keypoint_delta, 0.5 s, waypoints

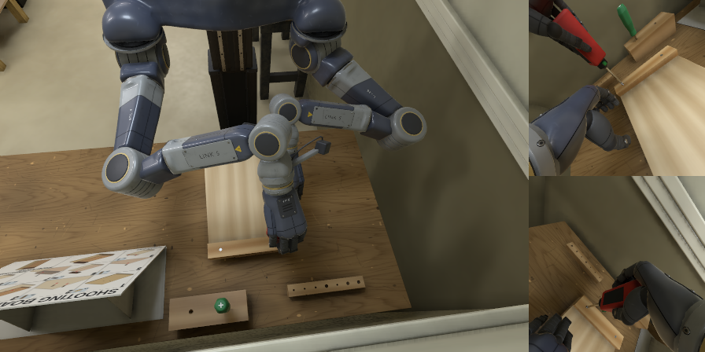R 62 593 175, -7 100 0, 37 3 -93, 34, tips 0 19 122, 20 66 124, 4 70 125, -12 76 122, -28 65 110. L 58 696 315, 0 100 0, -12 0 99, 64, tips 15 -7 124, 21 -86 125, 5 -86 125, -12 -86 122, -27 -88 109. Base. Camera 819, 2 89 46, 100 -2 0

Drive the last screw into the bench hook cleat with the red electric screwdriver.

R500512501505501487494500515t518547482i500478492m500484495r501494499l500500500 L501500498498499508499502499t500500500m500500500r500500500 B499500500
